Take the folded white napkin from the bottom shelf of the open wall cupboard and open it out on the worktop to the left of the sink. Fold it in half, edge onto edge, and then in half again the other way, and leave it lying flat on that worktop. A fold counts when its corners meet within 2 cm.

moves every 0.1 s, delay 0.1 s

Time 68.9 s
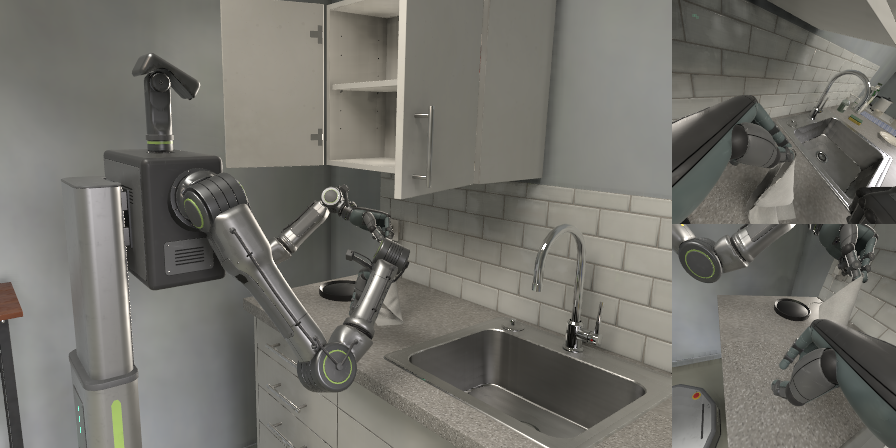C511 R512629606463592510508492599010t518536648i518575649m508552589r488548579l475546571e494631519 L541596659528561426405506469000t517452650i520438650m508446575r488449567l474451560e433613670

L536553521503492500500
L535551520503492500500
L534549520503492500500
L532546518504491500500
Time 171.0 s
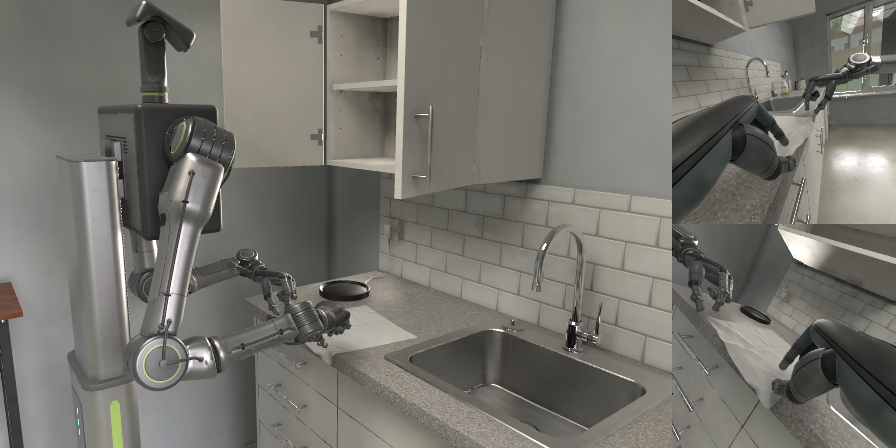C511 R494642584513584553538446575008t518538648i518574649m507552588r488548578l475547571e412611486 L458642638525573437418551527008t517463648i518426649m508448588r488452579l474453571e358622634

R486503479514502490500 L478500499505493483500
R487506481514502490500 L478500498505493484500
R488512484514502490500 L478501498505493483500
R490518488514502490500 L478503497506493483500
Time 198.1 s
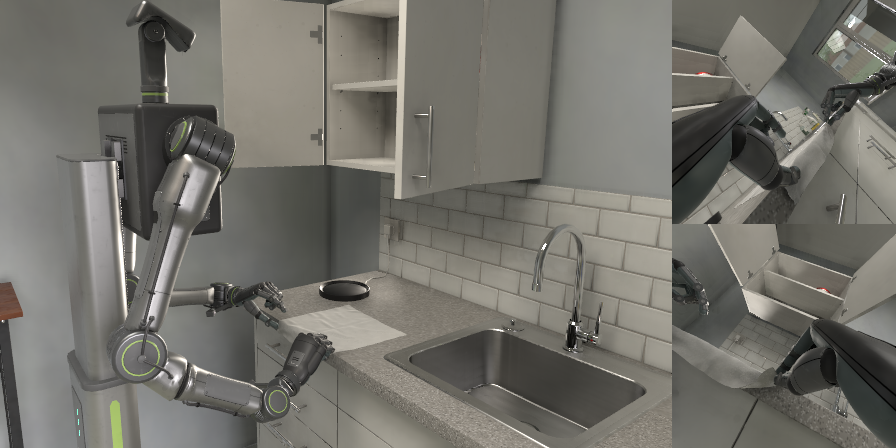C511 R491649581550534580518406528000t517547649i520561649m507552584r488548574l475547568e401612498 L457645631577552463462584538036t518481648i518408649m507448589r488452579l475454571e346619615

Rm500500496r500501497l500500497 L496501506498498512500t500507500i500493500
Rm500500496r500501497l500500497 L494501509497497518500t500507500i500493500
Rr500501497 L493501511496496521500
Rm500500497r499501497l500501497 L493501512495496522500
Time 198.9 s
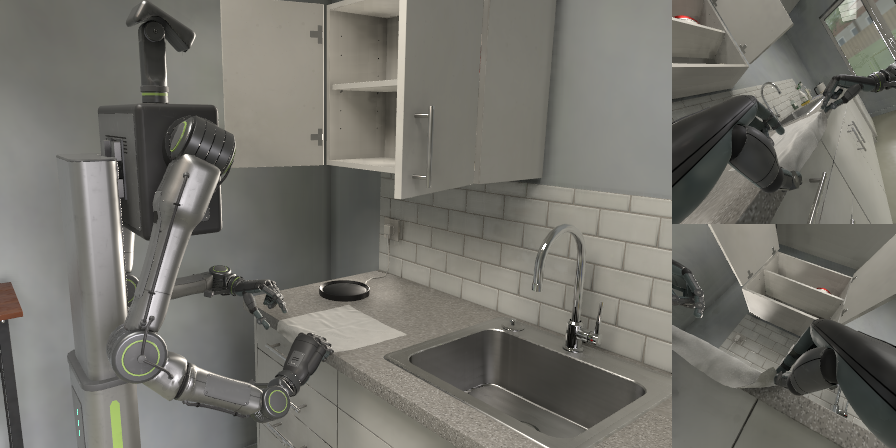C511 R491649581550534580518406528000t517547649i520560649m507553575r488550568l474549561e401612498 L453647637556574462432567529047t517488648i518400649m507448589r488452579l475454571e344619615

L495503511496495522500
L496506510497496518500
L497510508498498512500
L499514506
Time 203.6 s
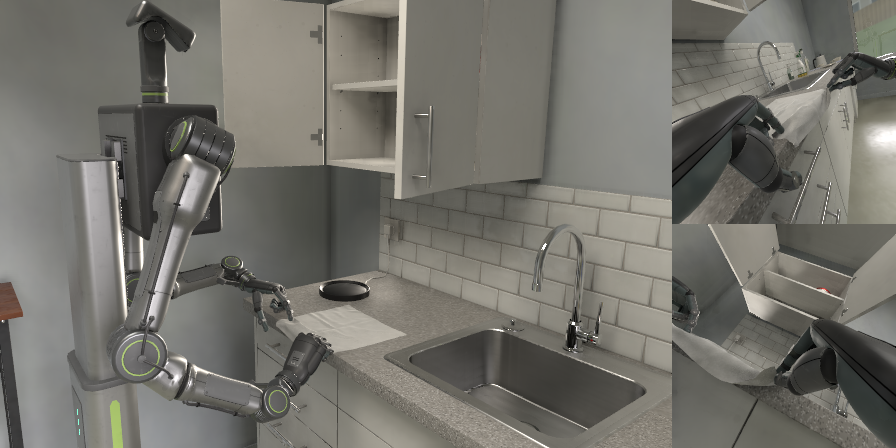C511 R491649581550534580518406528000t517547649i520560649m507553575r488551567l474549561e401612498 L455654645535584459414546522048t517489648i518397650m507448589r488452579l475454571e350621625

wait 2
Li500504500
hold
R501496501
R504490504 Li500504500
R507485506498500501500 Li500504499
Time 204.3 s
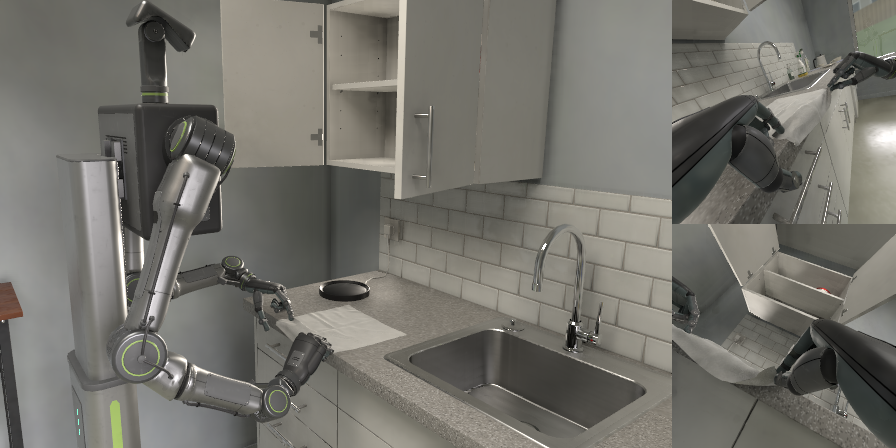C511 R491649581550534580518406528000t517547649i520560649m507553575r488551567l474549561e401612498 L455654645535584459414546522048t517489648i518398649m507448589r488452579l475454571e350621625

R510482509495500503500
R513482511491500505500 Li500504500
R515483513487500508500
R515486512485500509500
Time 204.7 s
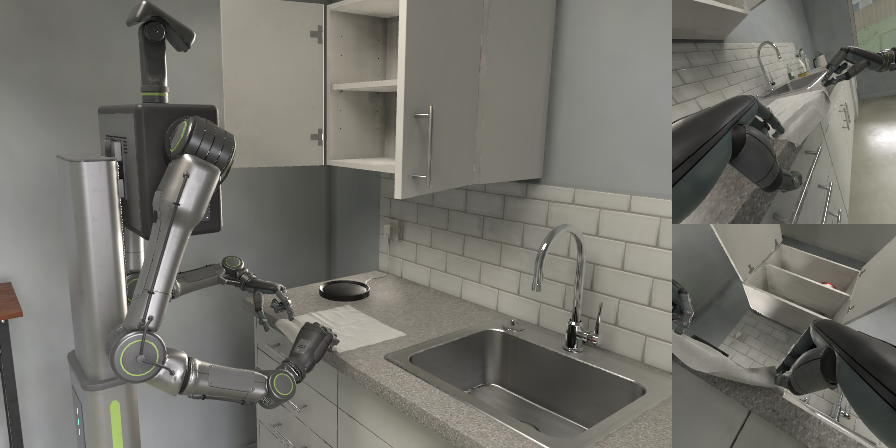C511 R494645583549539578521408533000t517547649i520560649m507553575r488551567l474549561e400612497 L455655645535585459414546522047t517489648i518399649m507448589r488452579l475454571e350621625

R515487511485500509500 Li499504500
R514489509486501508500
R512491507489501506500
R507494503
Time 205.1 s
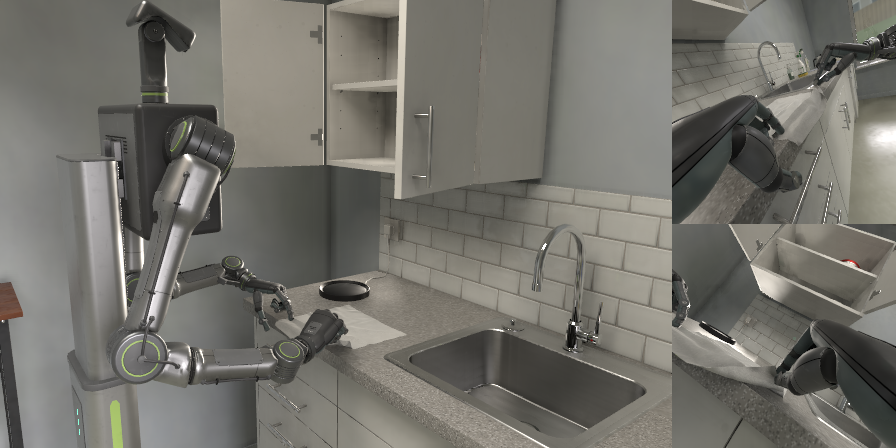C511 R499641587543558569531418549000t517548649i520561649m507553575r488551567l474549561e401612496 L455654645535584459414546522047t518489648i518400649m507448589r488452579l475454571e350621625

R503496501
hold
hold
hold
hold
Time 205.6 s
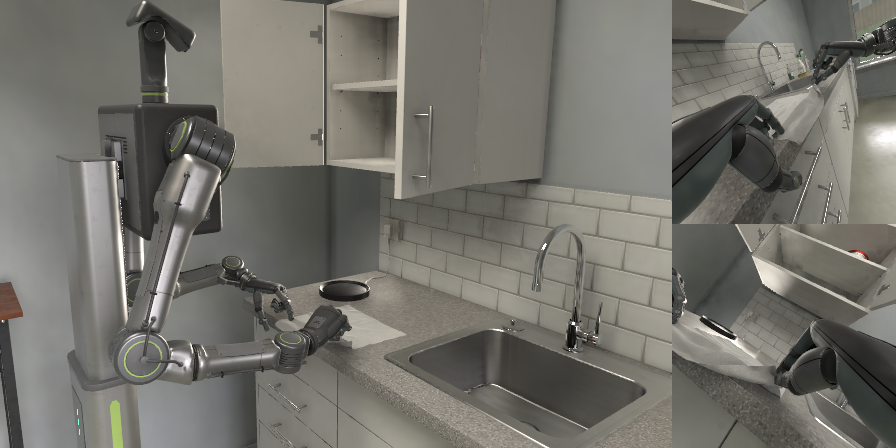C511 R501640588542561567533421552000t517548649i520561649m507553575r488551567l474549561e402612496 L455654645535584459414546522047t518489648i518400649m507448589r488452579l475454571e350621625

L497494497500500500500t500498500i500505501
L496488495501500497500t500495500i500506501
L495488493502501490500t500492500i500505500
L495493492503502483500t500496500i500505500
L494499491504503478500t500496500i500504500
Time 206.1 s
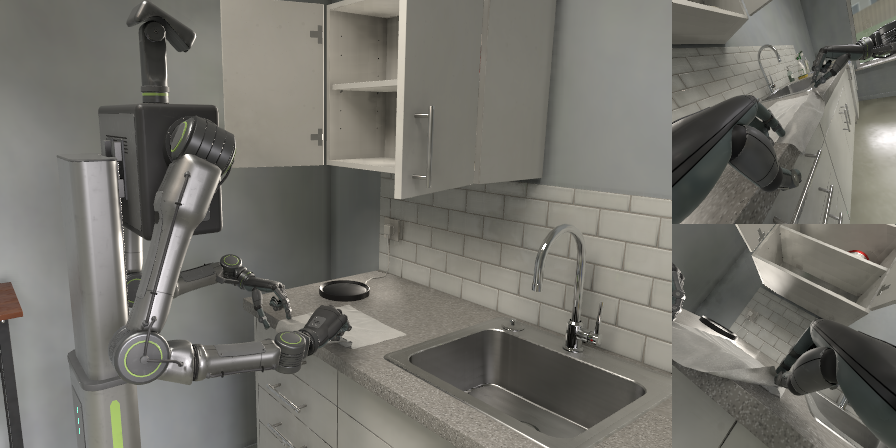C511 R501640588542561567533421552000t517548649i520561649m507553575r488551567l474549561e402612496 L455652644537584460416549523040t518484648i518405650m507448589r488452579l475454571e349620623

L494502490504504476500t500499500i500502500
L495503490504504475500t501494499i501506499m500500498r500500498l500500499
L497504490503503476500t500498500i500501500m500501500r500500499l500500501
L502504490503503479500t500498500i500503500l500500501
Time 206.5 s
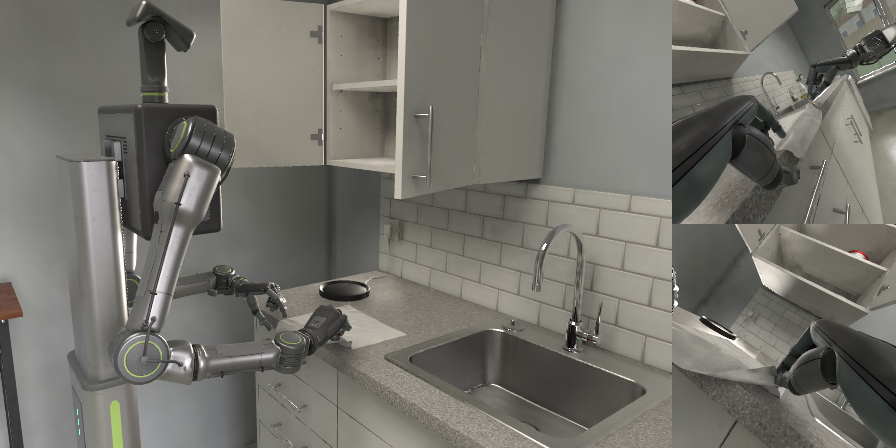C511 R501640588542561567533421552000t517548649i520561649m507553575r488551567l474549561e402612496 L454651641556574462431567529034t518480648i518409649m507448588r488452579l475454571e344620621

L507504489503502482500t500501500i500498500m500500501r500500501l500500501
L512504489502502486500i500499500
L514504490501502489500
L510502493
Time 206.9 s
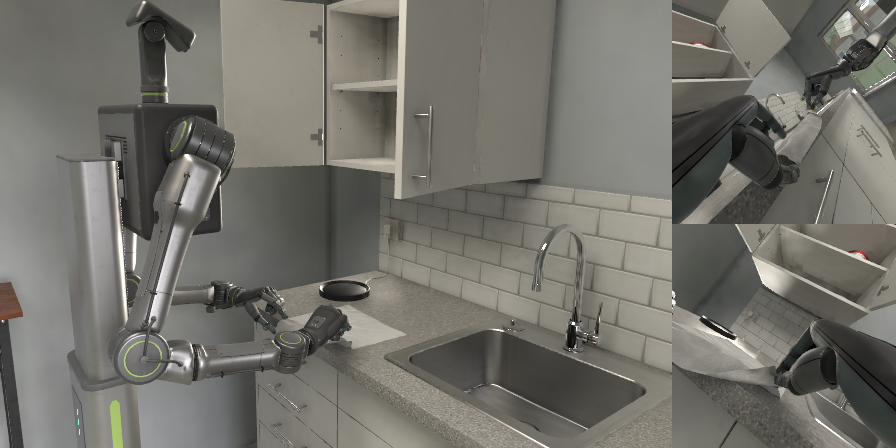C511 R501640588542561567533421552000t517548649i520561649m507553575r488551567l474549561e402612496 L456652637570561462449579533032t518479648i518410649m507448588r488452579l474454571e345620620

L505501496
hold
hold
L499499500
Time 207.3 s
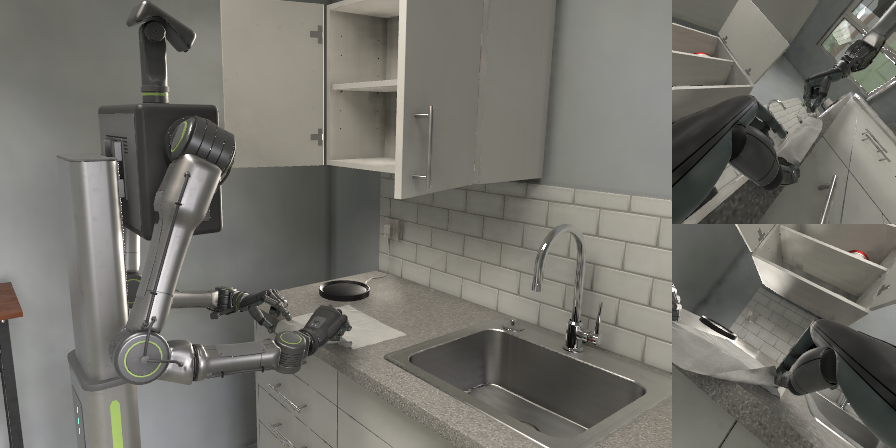C511 R501640588542561567533421552000t517548649i520561649m507553575r488551567l474549561e402612496 L459653636573557462453582534033t518479648i518409649m507448588r488452579l474454571e348620620

hold
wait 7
L497499500t500497500i500503500
L495498499t500495500i500505500
L493497499i500505500
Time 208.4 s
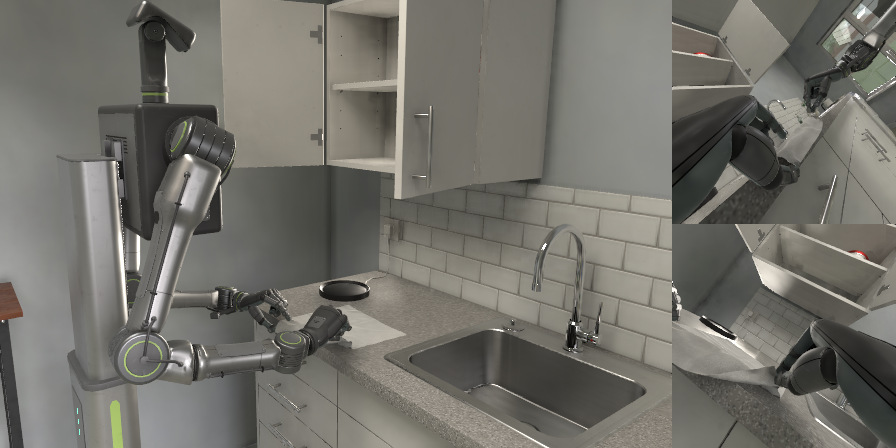C511 R501640588542561567533421552000t517548649i520561649m507553575r488551567l474549561e402612496 L459653636572557462453582534032t518479648i518410649m507448588r488452579l474454571e348620621

L491497499t500496500i500505500
L491497499t500496500i500506500
L491497499i500506500
L492496499t500496500i500506500
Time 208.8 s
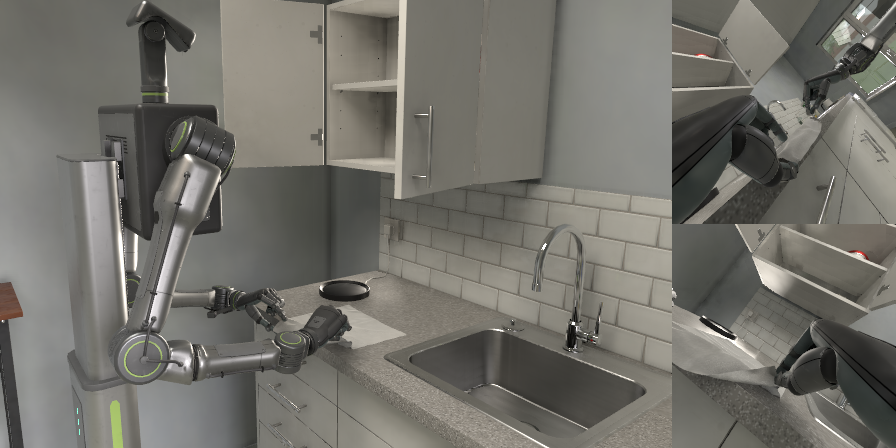C511 R501640588542561567533421552000t517548649i520561649m507553575r488551567l474549561e402612496 L456652635572557462453582534022t518473648i518418649m508448588r488452579l474454571e346620620

L492497499t500496500i500506500
L493498499t500496500i500506500
L495498499t500496500i500506500
Lt500496500i500506500
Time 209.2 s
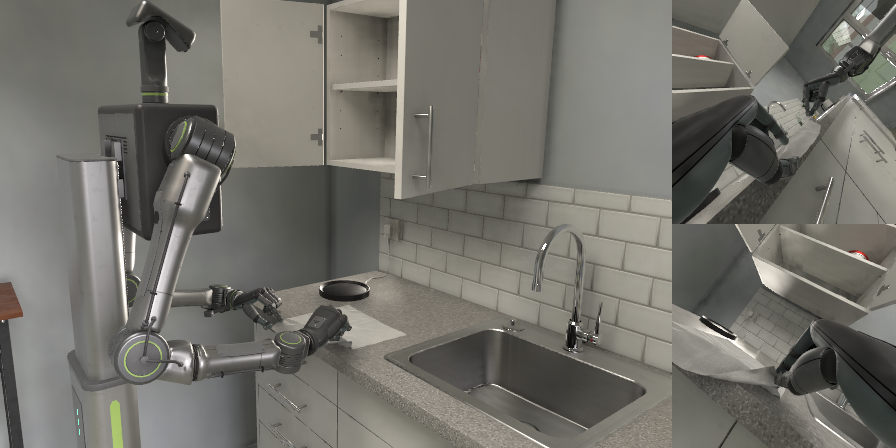C511 R501640588542561567533421552000t517548649i520561649m507553575r488551567l474549561e402612496 L454651635572557462453582534014t518469648i519425650m508448588r488452579l474454571e344619619

L498499500t500495500i501506500
Lt500495500i501506500
Lt500495500i501506500
Lt499495500i500506500
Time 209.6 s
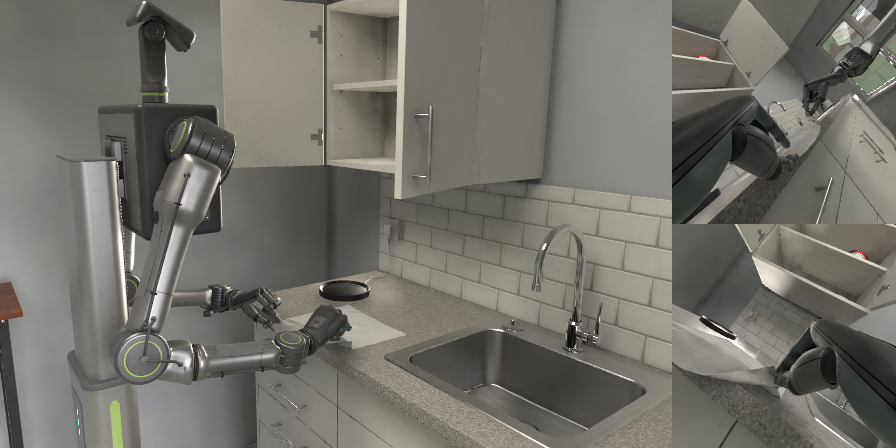C511 R501640588542561567533421552000t517548649i520561649m507553575r488551567l474549561e402612496 L454651635572557462453582534005t518463648i519432650m508448588r488452579l474454571e343619618

Lt499495500i500506499
Lt500495500i501507499
Lt500495500i501506499
Lt500495500
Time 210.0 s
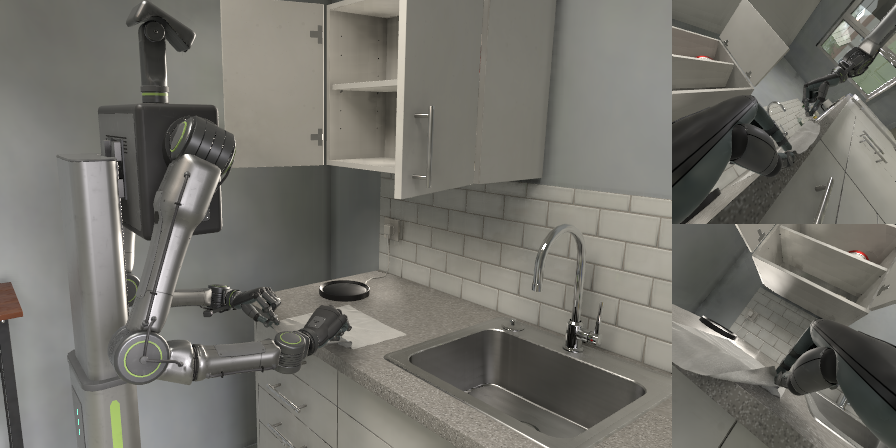C511 R501640588542561567533421552000t517548649i520561649m507553575r488551567l474549561e402612496 L454651635572557462453582534000t518458648i520439649m508448588r488452579l474454571e343619619

Lt500494500
Lt500496499i500502499
Lt501492498i501507498m500500499r500500499l501500499
Lt501486496i502512496m500500496r500500497l501500497
Lt502482494i503514494r500500496
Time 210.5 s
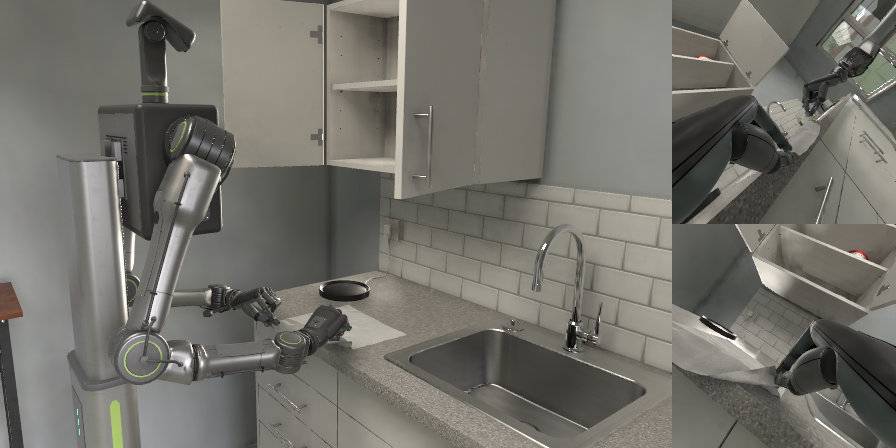C511 R501640588542561567533421552000t517548649i520561649m507553575r488551567l474549561e402612496 L454651635572557462453582534000t517457649i520440649m508448588r488452578l475454571e343619619

Lm500500496l501500497
Li502515494m500500496r500500496l501499497
Lt501485495m500500496l501499497
Lm500500496r500500497l500500497
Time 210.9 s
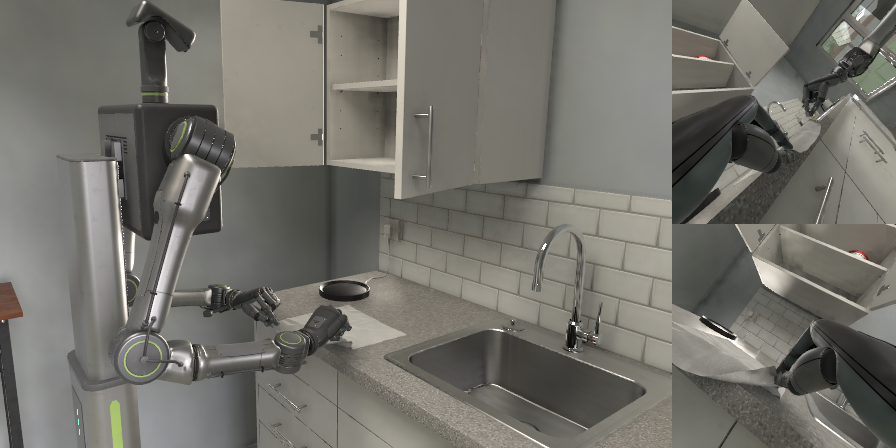C511 R501640588542561567533421552000t517548649i520561649m507553575r488551567l474549561e402612496 L454651635572557462453582534000t518455649i521440649m508448582r488453573l475453567e343619619

Lm500500496r500499497l500500497
Lr500499497
Lm500500497r500499497l500499497
Lm500499497
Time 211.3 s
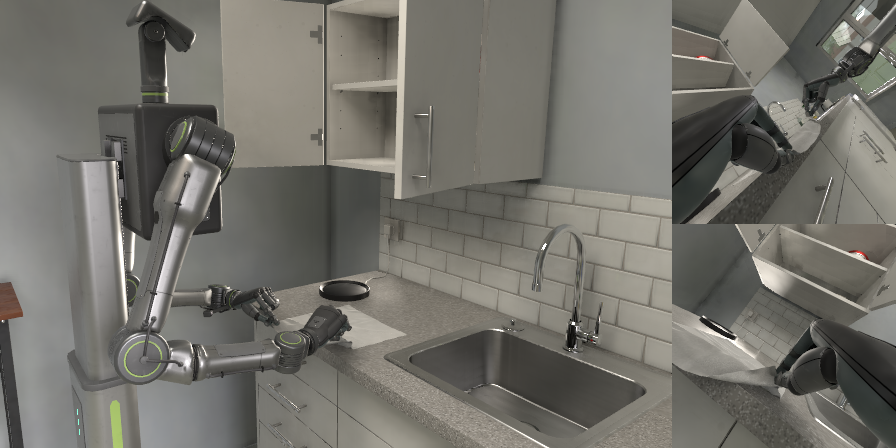C511 R501640588542561567533421552000t517548649i520561649m507553575r488551567l474549561e402612496 L454651635572557462453582534000t517455649i520440649m508448578r489452570l475453563e343619619

R499498500499501502500t502513496 L500496500498499502500t502486496i502514495r499499498l500499498
R500496501498502505500i501489496 L502491501492497507500t502487496i502513495r499498499l500499499
R502493501498503508500t501512496 L503486503487495512500m500499499l500499499
R503492501497503510500 L504483503484495515500t502487496i502512495r500498499l500499499
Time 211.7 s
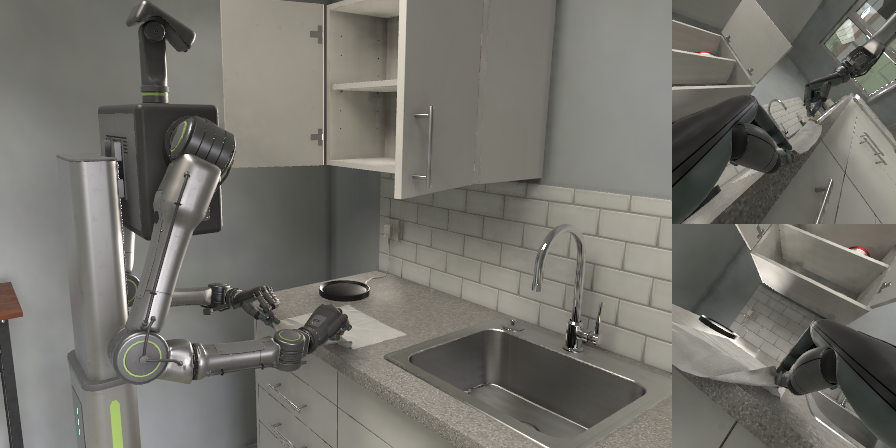C511 R501640588541563566534422552000t517548649i520561649m507553575r488551567l474549561e402612496 L454650635572558461451581531000t517455649i520440649m508447575r488451567l474451561e343619618

R503490501497504511500i502490496 L504482504483494516500t502488496i502512496
R503490501497504511500 L505482504483494516500
R504490502497504511500 L506482505484494516500i502512496
R505489502496503511500t502511497 L508482506485494516500
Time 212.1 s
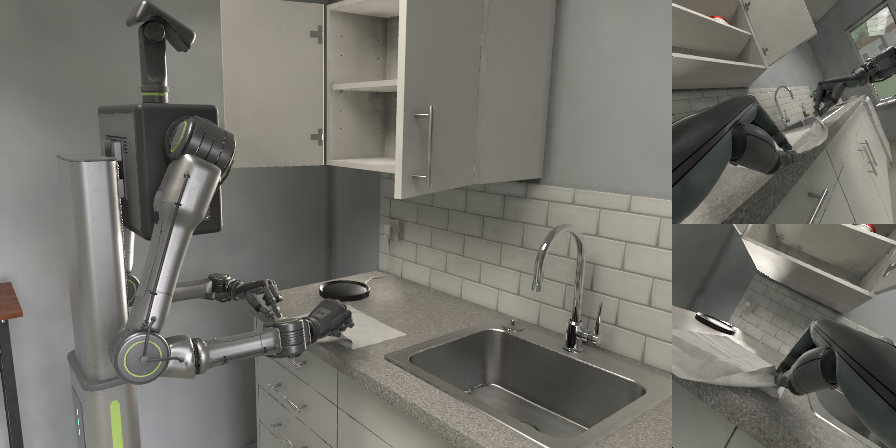C511 R502638588535570562547429553000t517548648i520561649m507553575r488551567l474549561e402612496 L455644636562562453434574510000t517456649i520440649m508446574r488449567l474450560e344619616

R507488503495503513500 L511481507486495517500
R509486503494503514500 L514480508486496517500
R511485504493503516500i501489497 L517478510487496518500
R513484505493503517500 L518478511487496519500
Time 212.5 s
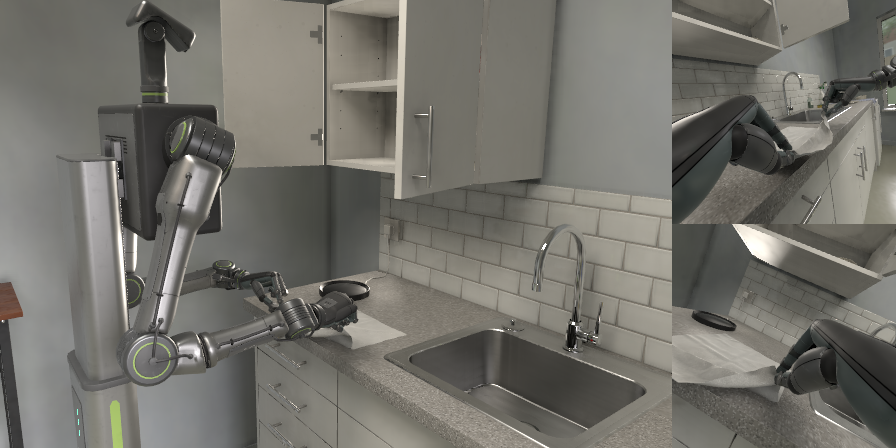C511 R504634589526578557558440555000t517548649i520562649m507553575r488551567l474549561e406613497 L459639638553565445420561496000t517456649i520441649m508446574r488449567l474450560e347619616

R513484505493503518500 L520477513488495519500
R514485505492503518500 L521479514488495519500
R516486507492503518500 L524480515489496519500i502510496
R520486510491503519500 L527481518491497518500
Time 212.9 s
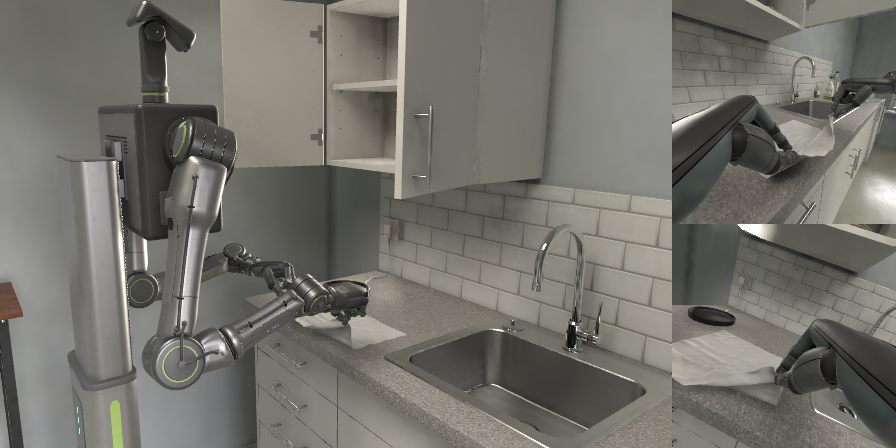C511 R508630590511586550570458558000t517548649i520561649m507553575r488551567l474549561e419616497 L465632642541567438410540484000t517456649i520441649m508446574r488449567l474450560e355620621

R524486513490503520500 L531483520495499517500
R527487515489502521500 L534485522497499515500
R529490517488502521500 L536488523498500515500
R530493518487502521500 L537493523499501514500
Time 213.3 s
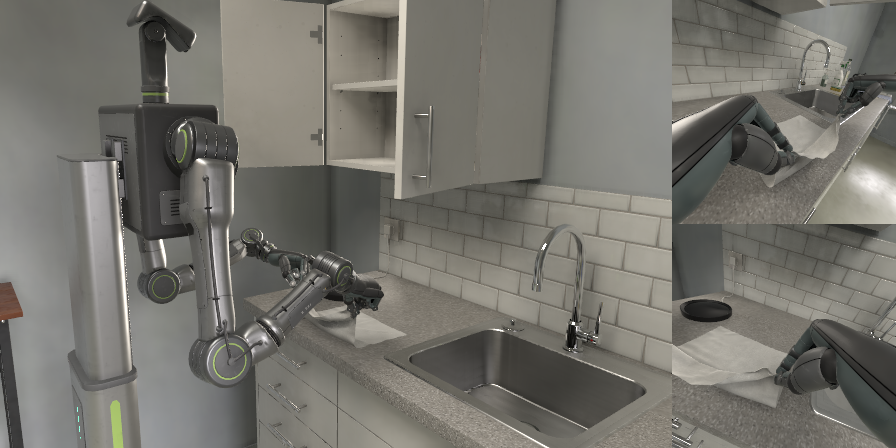C511 R515626594492591541579481559000t517548649i520561649m507553575r488551567l474549561e441617501 L475627648529569434404521481000t517457649i521442648m508446574r488449567l474450560e367621633

R530497519487502520500 L537497523500502514500
R531503520485502520500 L536503523502504513500
R532508522485501519500 L536508524503505512500
R533513523484501519500 L536512524504506512500
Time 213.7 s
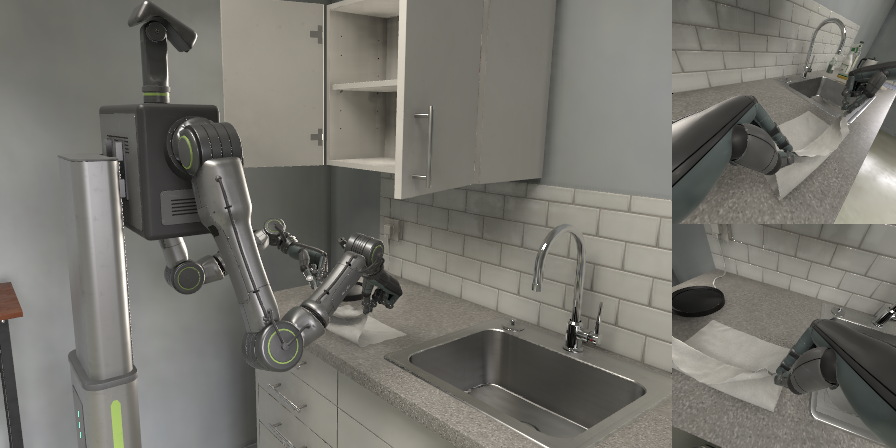C511 R523626599473592529581505558000t517548649i520561649m507553575r488551567l474549561e466615511 L486627654517572433402507483000t517457649i521442648m508446574r488449567l474450560e382618647

R533516523484501518500 L535516523504506511500
R532520522483501517500 L533519522505506509500
R530524522483501516500 L530523520506506507500
R527527521483502515500 L527525518506506506500
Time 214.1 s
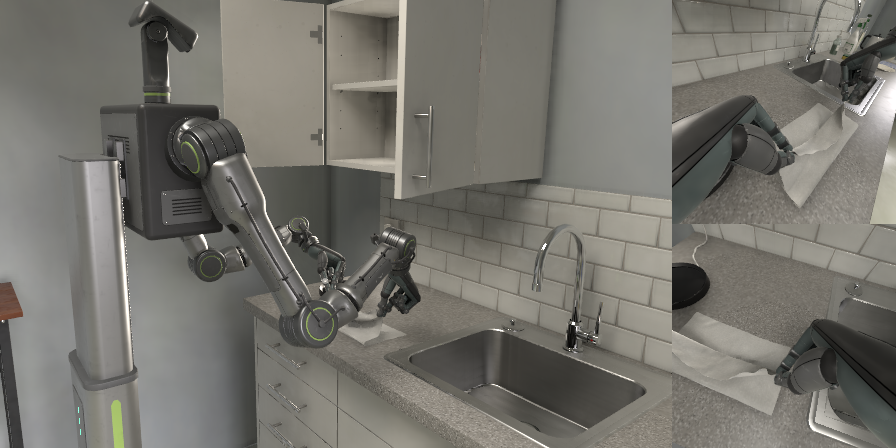C511 R535633607451587511577536553000t517548649i520561649m507553575r488551567l474549561e484609528 L499633663501576435401494491000t517457649i521442648m508446574r488449567l474450560e397611659

R523527519484502513500 L524525516506505505500
R515518512488501508500 L515518511505504503500
R507509506
hold
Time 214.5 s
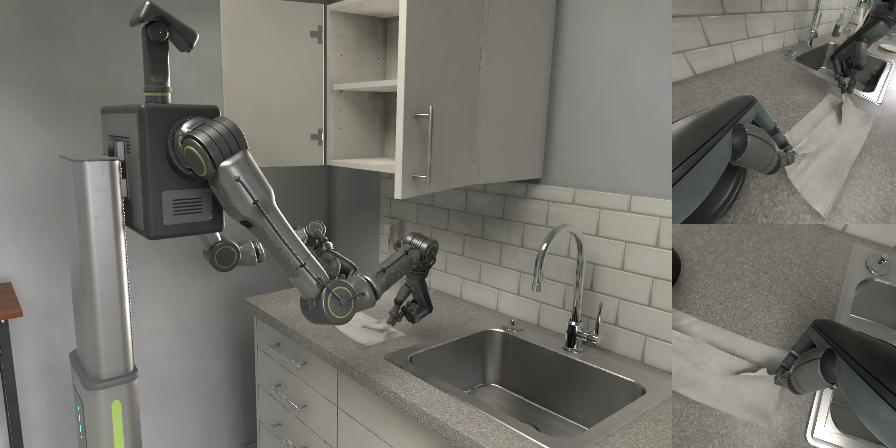C511 R542641612439579498570556544000t517548649i520561649m507553575r488551567l474549561e494602543 L506641668492579439401488497000t517457649i521442648m508446574r488449567l474450560e407605666

hold
hold
hold
hold
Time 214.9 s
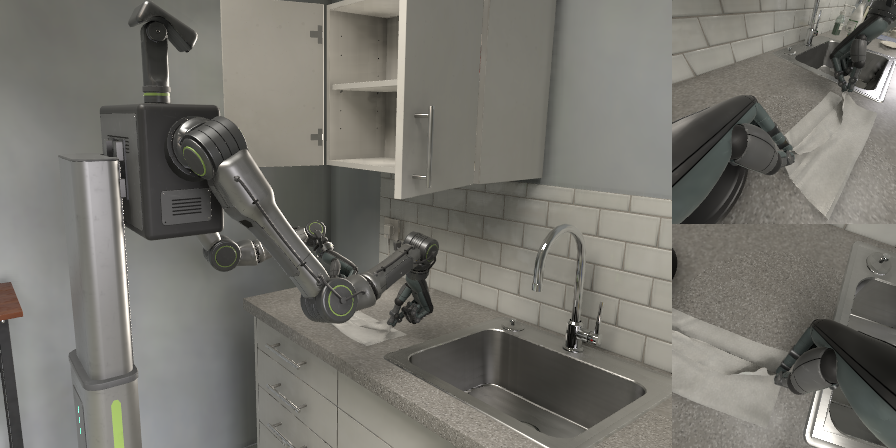C511 R542641612439579497571556544000t517548649i520561649m507553575r488551567l474549561e495602545 L506641668492580441401489497000t517457649i521442648m508446574r488449567l474450560e407605666

L500499500
hold
hold
hold
hold
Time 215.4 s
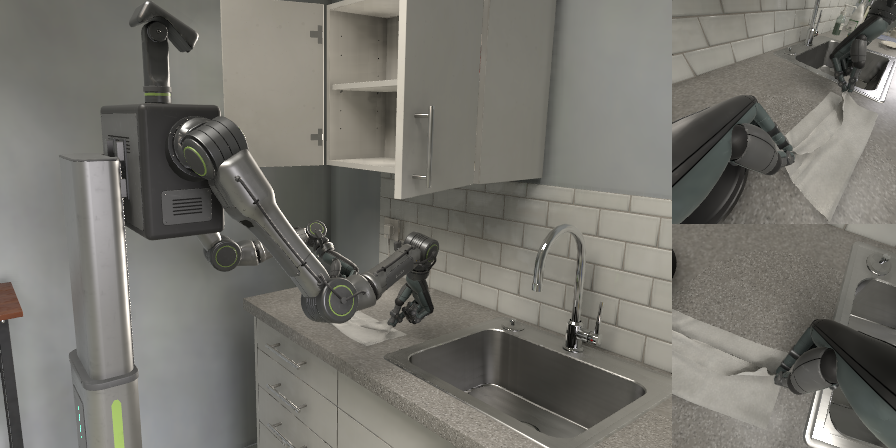C511 R542641612439580497571555544000t517548649i520561649m507553575r488551567l474549561e495602545 L506641668493580441401489497000t517457649i521442648m508446574r488449567l474450560e408605666

hold
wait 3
R498491498503500497500 L497492500499498499500
R497483496507500494500 L495484501497497498500
R496476495510499492500 L494478501497496497500
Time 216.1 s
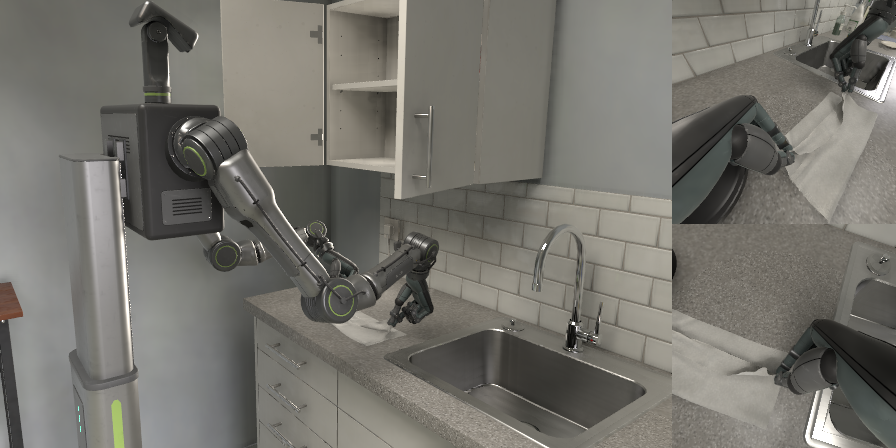C511 R542641612440580498571555544000t517548649i520561649m507553575r488551567l474549561e495602544 L506641668493580440401489497000t517457649i521442648m508446574r488449567l474450560e407605666

R495474494511499491500 L493476501496496497500
R495474494511499491500 L493476501496497497500
R496477494510499492500 L493478502496497497500
R497483496507499495500 L495484502
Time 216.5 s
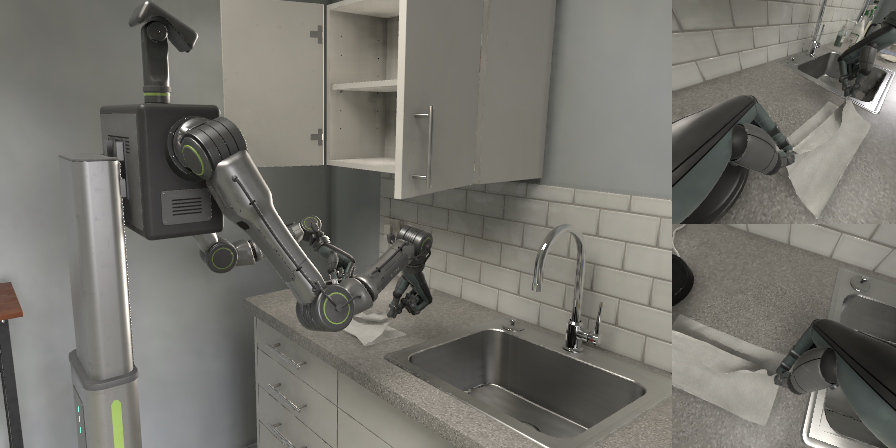C511 R542633610448585507576542550000t517548649i520561649m507553575r488551567l474549561e492604537 L505634668498578437401492493000t517457649i521442648m508446574r488449567l474450560e404606666

hold
hold
R499498500501500500500
hold
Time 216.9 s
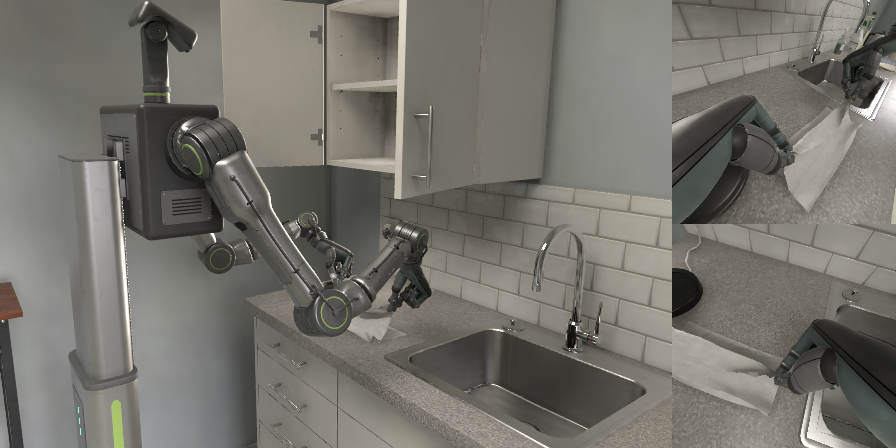C511 R541629610452587511577535553000t517547649i520561649m507553575r488551567l474549561e491605532 L504630669501576436401493491000t517457649i521442648m508446574r488449567l474450560e403607667

R498499500
hold
hold
hold
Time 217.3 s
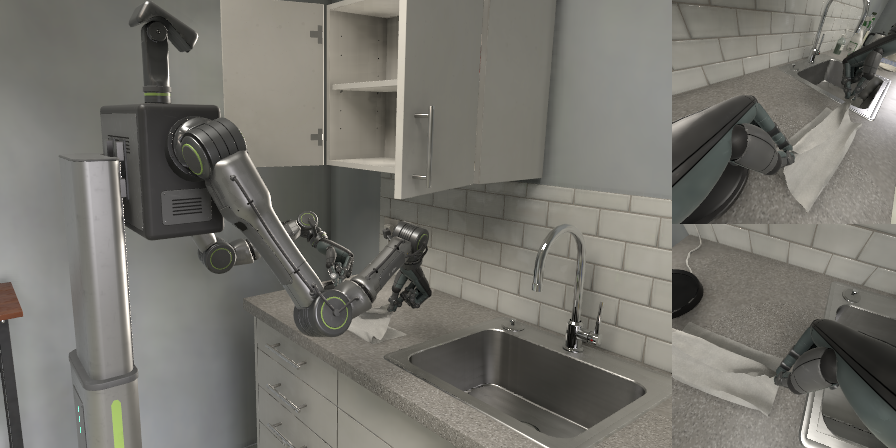C511 R541629610452587512577535553000t517547649i520561649m507553575r488551567l474549561e491605532 L504630669501576435401493491000t517457649i521442648m508446574r488449567l474450560e403607667

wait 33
R501500500 L499500501500499501500
R503502500 L500502503499498501500
R505503500 L501503504499497502500
R505503501 L501504504499497502500
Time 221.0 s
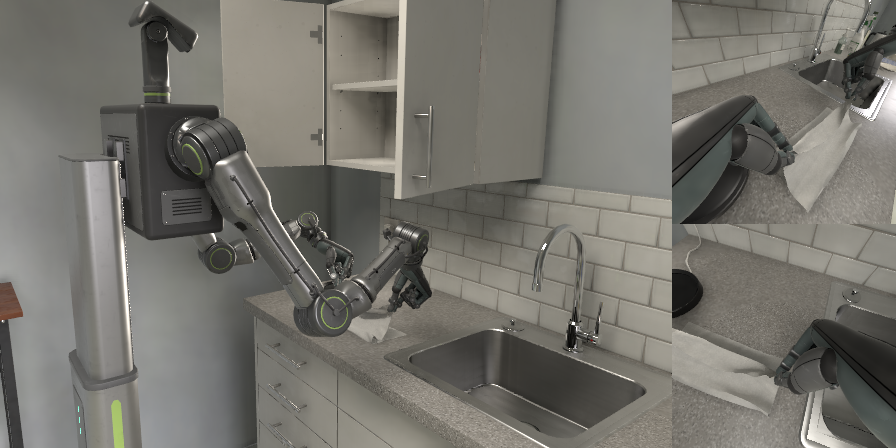C511 R542630610452587512577535553000t517547649i520561649m507553575r488551567l474549561e492605532 L504630669501576435401493490000t517457649i521442648m508446574r488449567l474450560e403607667

hold
hold
R499499500 L499499501
hold
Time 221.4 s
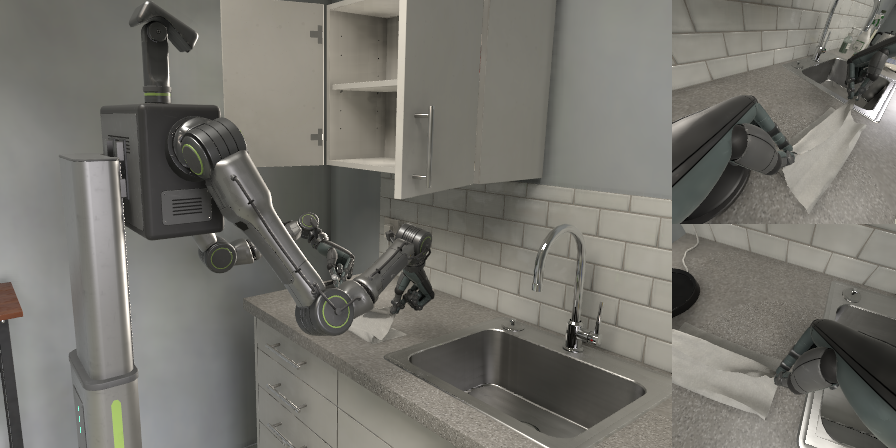C511 R544631610452587512577535553000t517547649i520561649m507553575r488551567l474549561e492604532 L505631670501576435401491488000t517457649i521442648m508446574r488449567l474450560e403606668

hold
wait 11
R493492496501500499500 L493493496499499500500
R488486491502501498500 L487487493497499499500
R484481488503501497500 L482482490496498499500
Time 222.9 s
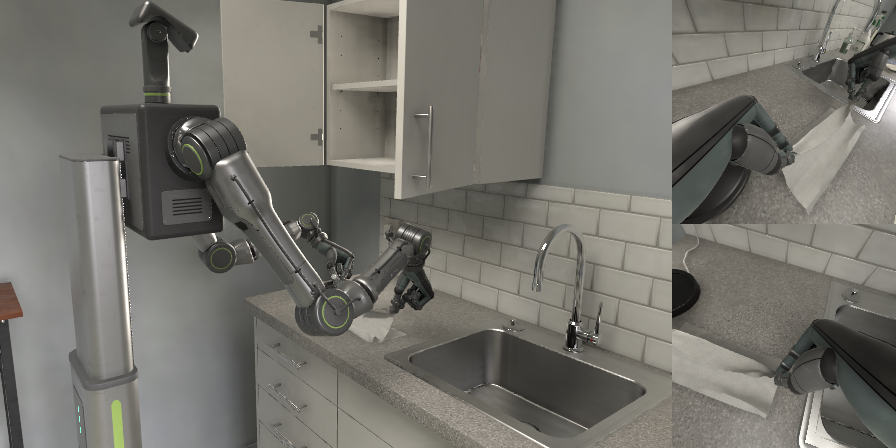C511 R543631610452587512577535553000t517547649i520561649m507553575r488551567l474549561e492604532 L504631670501576435401491488000t517457649i521442648m508446574r488449567l474450560e403607668

R482479486504502497500 L480480488495498499500
R482479487 L479481488495498499500
R481481486503501498500 L479482488494498499500
R481483486503501498500 L479484488495498499500
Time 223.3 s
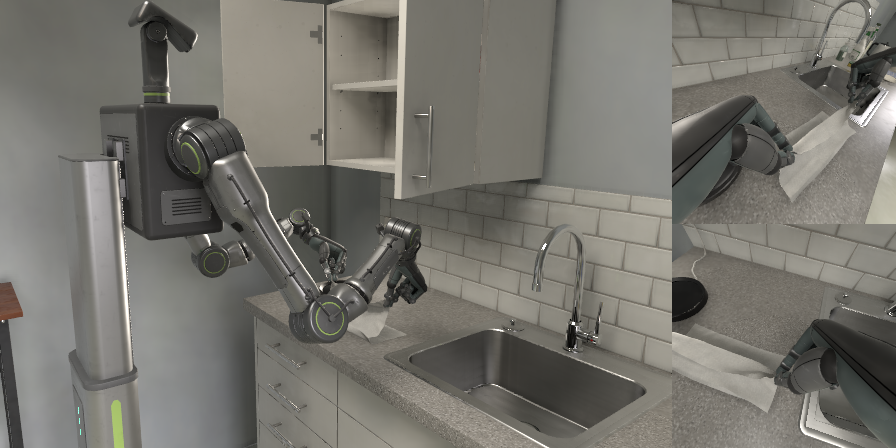C511 R538624605456588517579530553000t517547649i520561649m507553575r488551567l474549561e489606526 L498624666504572431401491485000t517457649i521442648m508446574r488449567l474450560e398609665

R479485485502501498500 L478485487495498499500
R478486485502501498500 L477487486496498499500
R478488484501501498500 L476489485496499499500
R477492484501501498500 L476493484497499499500
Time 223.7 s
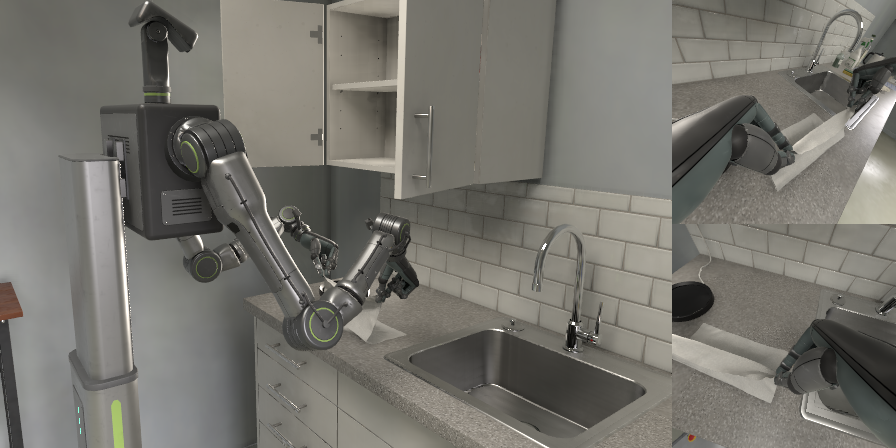C511 R531619601459589520581526553000t517547649i520561649m507553575r488551567l474549561e486607519 L491620662507569427402492483000t517457649i521442648m508446574r488449567l474450560e392613662

R477496484501501498500 L476497484
R476502484 L476502484498499500500
R478506485 L477506485
R483506489 L483505489499500500500
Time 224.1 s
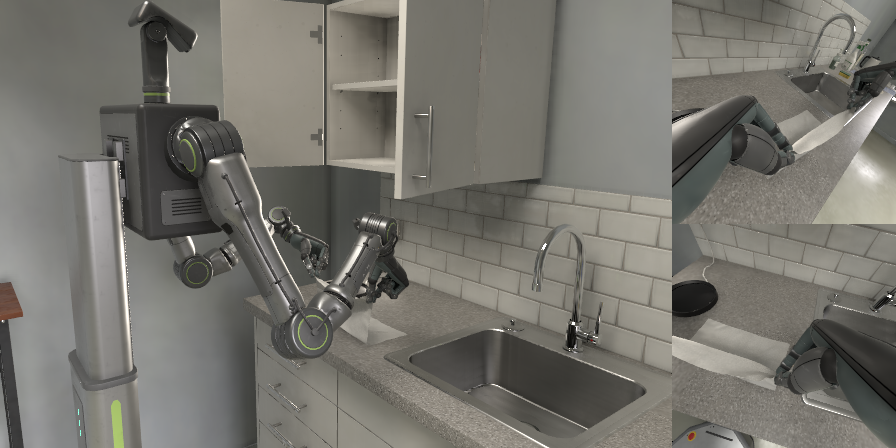C511 R524618595461590521582523552000t517547649i520561649m507553575r488551567l474549561e481609513 L484619656508567426402492482000t517457649i521442648m508446574r488449567l474450560e387616656

hold
hold
R499499501
hold
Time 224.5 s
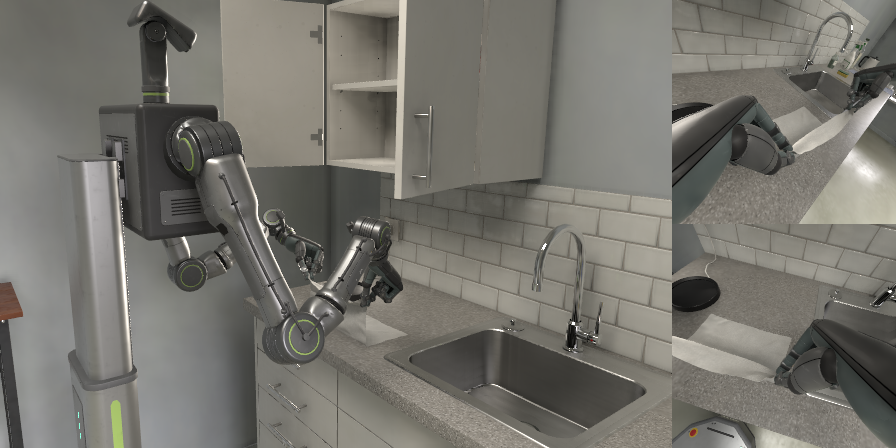C511 R521620593461590521582523552000t517547649i520561649m507553575r488551567l474549561e477610510 L481620654508566426402492482000t517457649i521442648m508446574r488449567l474450560e383617652

hold
L498499500
hold
R498498499
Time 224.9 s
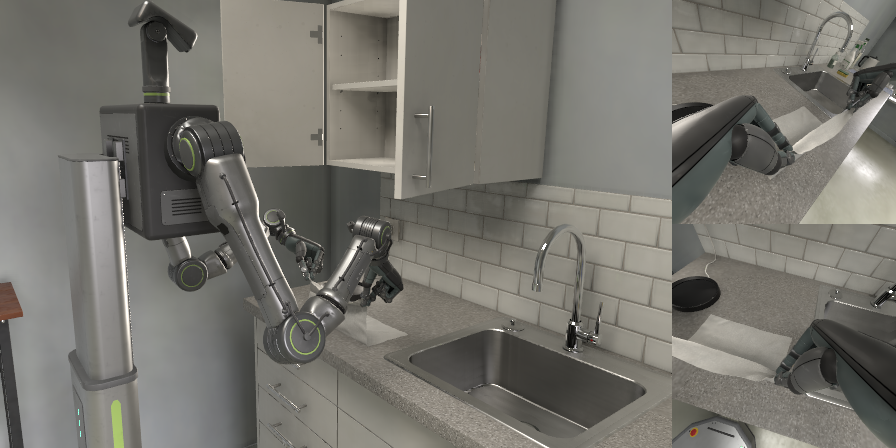C511 R521620593461590521582524552000t517547649i520561649m507553575r488551567l474549561e477610510 L481620654508566426402492482000t517457649i521443648m508446574r488449567l474450560e383617652

hold
R498499500
R498499500 L498499500
hold
